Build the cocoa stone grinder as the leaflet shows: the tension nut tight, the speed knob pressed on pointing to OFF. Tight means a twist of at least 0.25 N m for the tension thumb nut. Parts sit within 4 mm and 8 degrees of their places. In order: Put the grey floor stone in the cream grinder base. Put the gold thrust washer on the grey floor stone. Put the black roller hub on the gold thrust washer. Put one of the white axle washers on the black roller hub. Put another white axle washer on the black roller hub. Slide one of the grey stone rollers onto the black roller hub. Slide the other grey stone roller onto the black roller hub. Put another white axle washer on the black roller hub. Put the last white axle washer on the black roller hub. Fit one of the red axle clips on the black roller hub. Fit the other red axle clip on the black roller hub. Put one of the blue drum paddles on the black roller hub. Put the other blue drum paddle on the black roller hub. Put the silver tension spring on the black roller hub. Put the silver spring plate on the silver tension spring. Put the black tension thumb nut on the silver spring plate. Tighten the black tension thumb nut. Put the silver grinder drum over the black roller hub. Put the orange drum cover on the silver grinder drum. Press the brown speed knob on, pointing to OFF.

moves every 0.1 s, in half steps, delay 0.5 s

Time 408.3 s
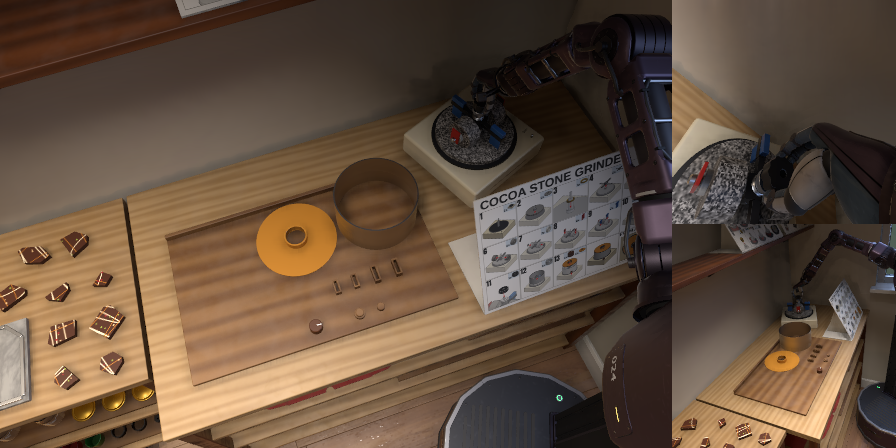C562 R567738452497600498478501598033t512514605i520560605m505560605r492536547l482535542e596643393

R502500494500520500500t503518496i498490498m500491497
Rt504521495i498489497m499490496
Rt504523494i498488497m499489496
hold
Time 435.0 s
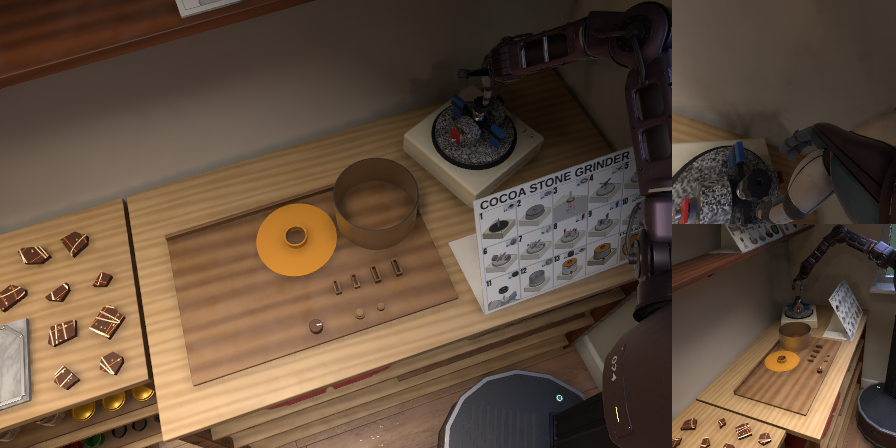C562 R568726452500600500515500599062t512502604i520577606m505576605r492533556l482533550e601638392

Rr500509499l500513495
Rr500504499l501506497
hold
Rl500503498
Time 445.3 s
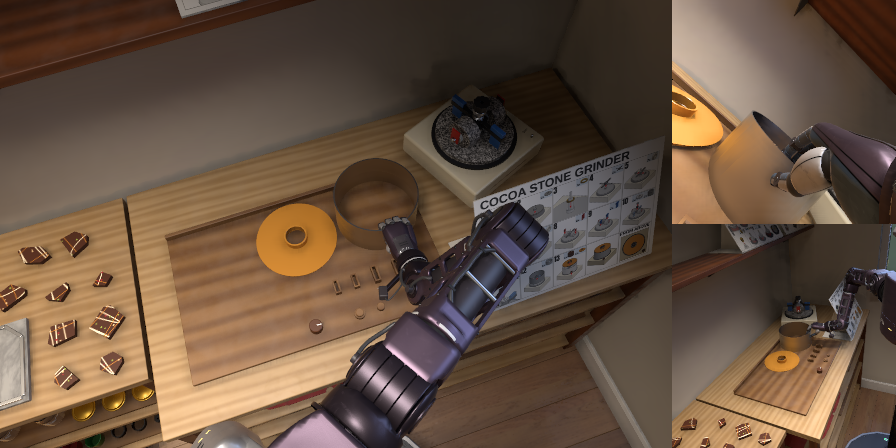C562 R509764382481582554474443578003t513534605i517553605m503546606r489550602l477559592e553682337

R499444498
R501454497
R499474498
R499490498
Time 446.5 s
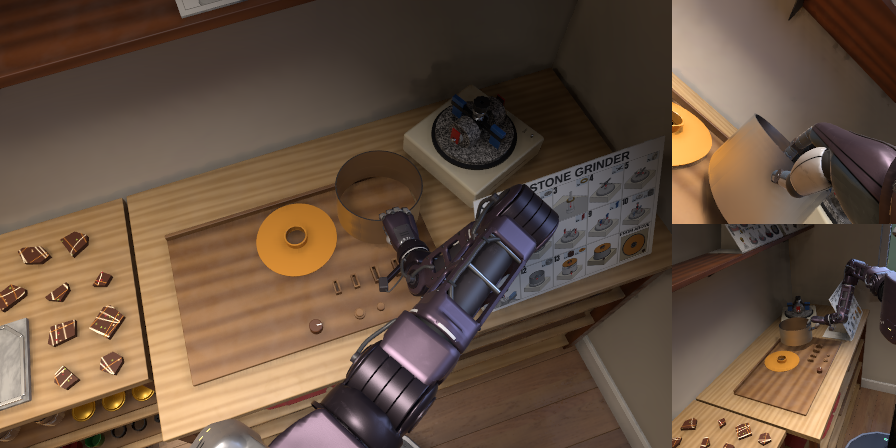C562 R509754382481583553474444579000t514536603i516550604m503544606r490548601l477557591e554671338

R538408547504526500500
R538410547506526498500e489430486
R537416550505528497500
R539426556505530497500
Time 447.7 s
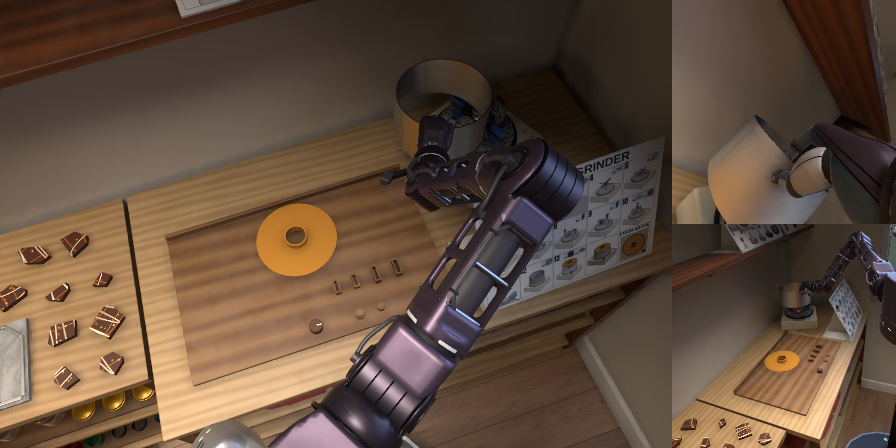C562 R533711413514581557515441579000t513536603i516550604m502544606r489548601l476556592e551639334

R525498520504514495500
R509496503504506495500e500528504
Rt500527484r501496499l500498500e499512503
hold
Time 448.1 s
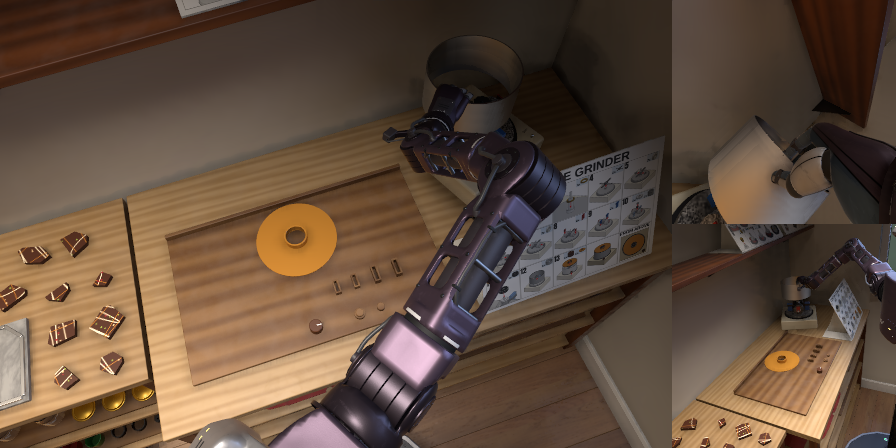C562 R542709426528580554532440573000t513536603i516550604m502544606r489548601l476556592e549648339

hold
R502516496503500498500
R503536498505500497500
R502556496
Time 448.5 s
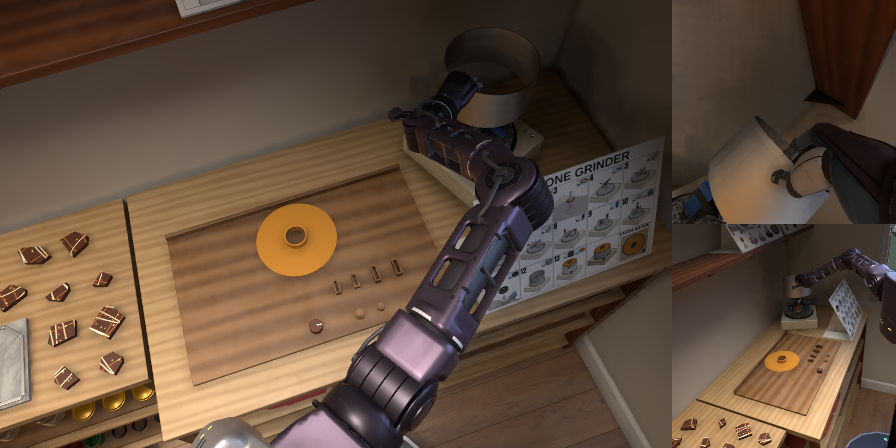C562 R549709434536579549542439567000t513536603i516550604m502544606r489548601l476556592e550658341

R501566497
R500570496
R500570496
R500568496
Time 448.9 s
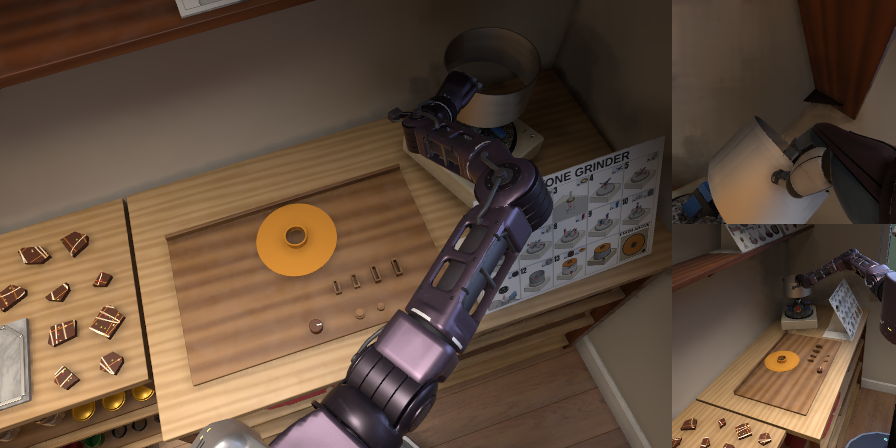C562 R549710434536579550542439567000t513536603i516550604m502544606r490547602l476556592e550660341

R498568494
R497558495
R495544496
R495522496t499528484i501486495m502489493r500496498l500497500
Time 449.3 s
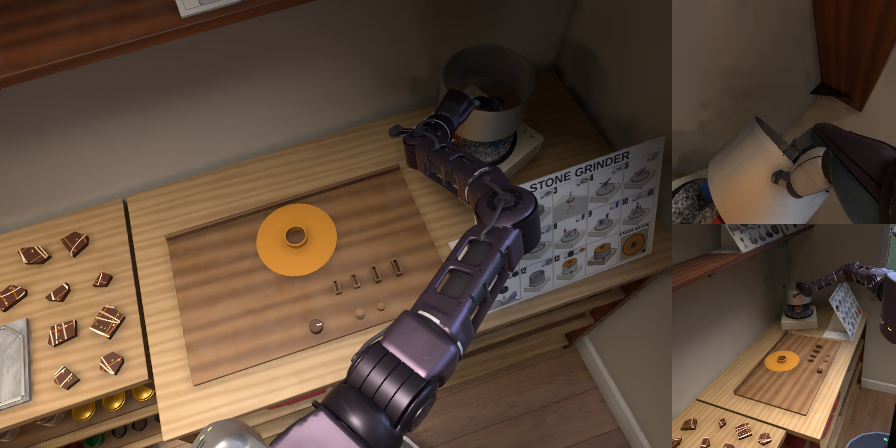C562 R549724435536579550542438566000t513536603i516550604m502544605r490547602l476556592e551677340

hold
R500494496502500496500
Rt498528483i499488495m498491494l500496499
hold
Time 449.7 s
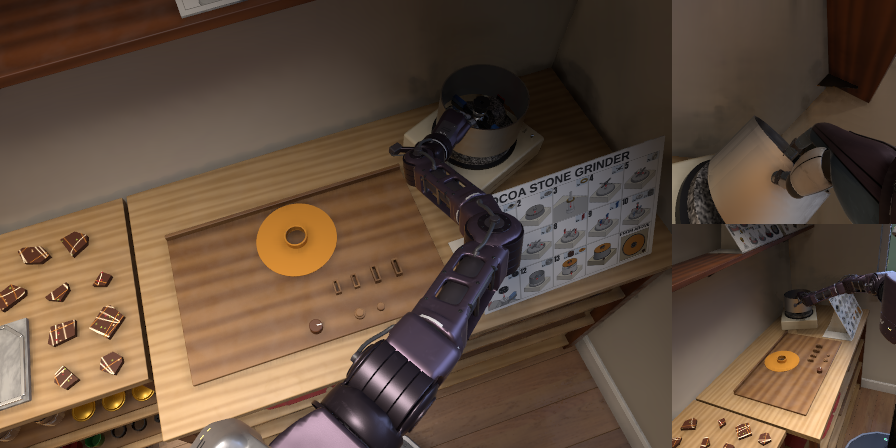C562 R550738434536578550542438566000t513536603i516550604m502544605r490547602l476556592e548692338

R500494496503500498500
R501494494504500500500
R501500494506500501500i500486495m498490494l501498500
R500510496
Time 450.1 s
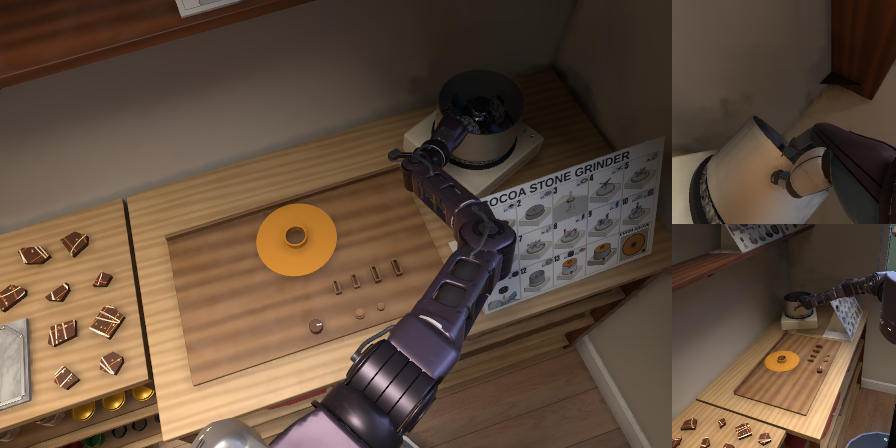C562 R549742434536578550542438566000t514535604i518549604m507544606r489547602l476555592e546695338

R500518496
R498520497
R496518498
R497518499
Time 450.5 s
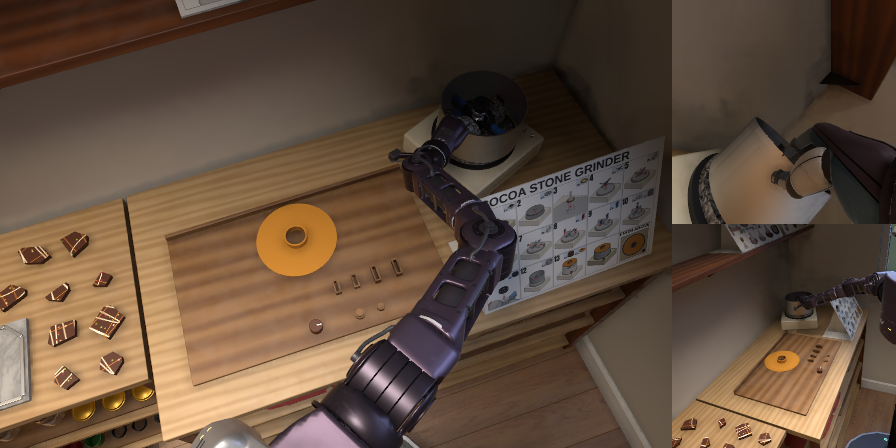C562 R550742434536578551542438566000t514535603i517550604m506544605r489546601l476554592e546694338

Rt497527484m499489493l502498499
hold
R500498496
R501500497500502500500t499521489i500490496m499492495r501497499l501498500
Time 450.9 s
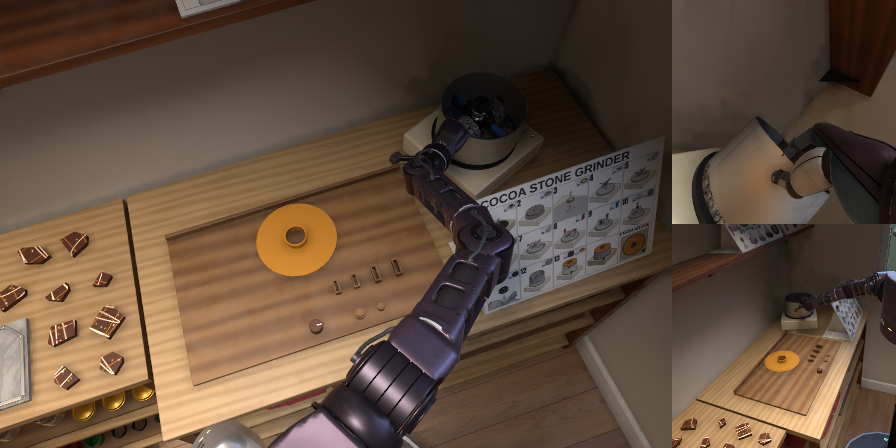C562 R550744434535578552543437565000t513536603i517550604m505544606r489547601l476554592e545697337

Rt499507497i500497499m500497498r500499500l500499500
R500500496501500497500t500499500i500501500m501501500r500501500l500501500
Rt500496500i500503500m501503500r500503500l500503500
Rt500495500i500504500m501505500r500504500l500504500
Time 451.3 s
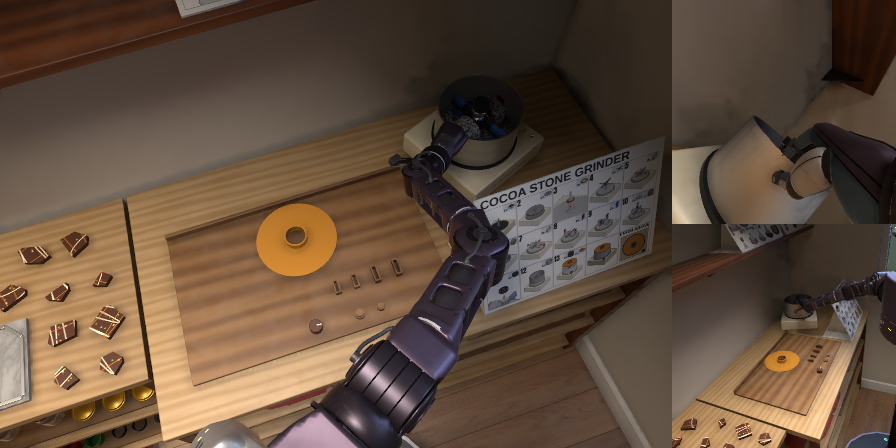C562 R549746434535578552543438565000t513536603i517550604m505544605r489547602l477555592e544699337

Rt499486501i500511500m500515500r500507500l500509500
Rt499486501i500512501m499511500r500508500l500506500
Rt500491501i500505501l500500499
R497494499i500497500m499501499l500496500
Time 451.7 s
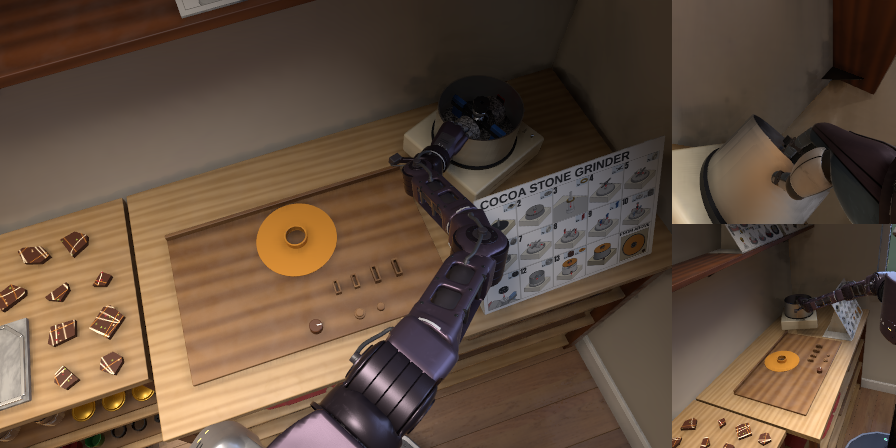C562 R550746434535579551544438566000t513535603i517551604m504545606r489548602l477556592e544699337

R494478502i500494500l500496500
R486458504
R469446508m499500500
R457446511
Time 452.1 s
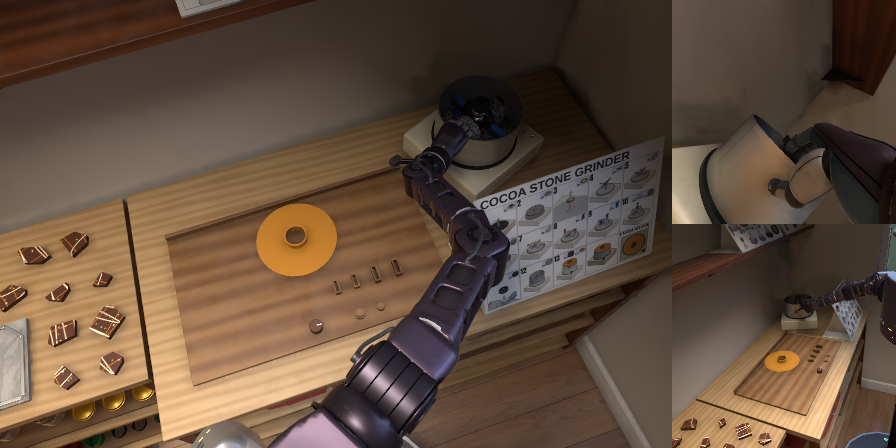C562 R550747434536578551543438566022t513524604i517561605m505557606r489555602l477564592e544699337

R468462509
R486484504
hold
hold
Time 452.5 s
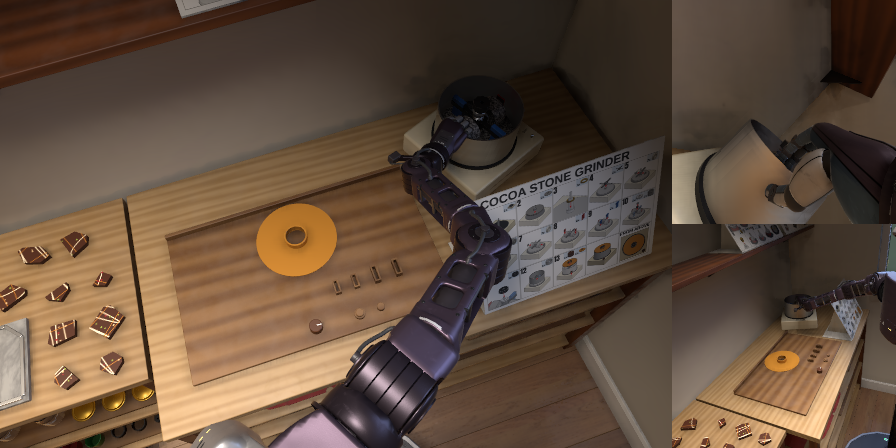C562 R549743435536578551542437565025t513521604i517558605m504558605r489558602l477560592e545697338

hold
Ri500502500
Rt500493502i501510502m500505502r500496498l500499500
Rt500482502i501518502m501515502r501482487l502488496
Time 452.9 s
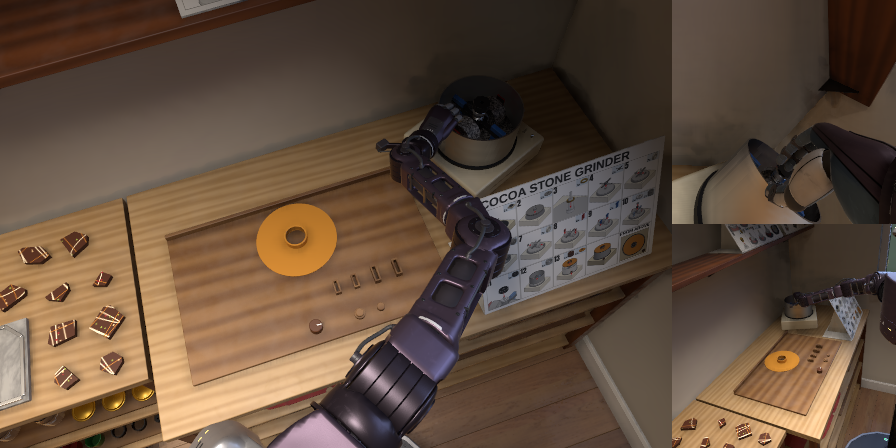C562 R543735437536578551543438565025t513521604i517557605m503558605r489558602l477560592e544695339

Rt500474500i502526500m502525501r502477472l505476483
Rt500476497i502522497m502526499r502481461l505475468
Rr501493469l502485465
Rr500499482l501496477
Rl500500489
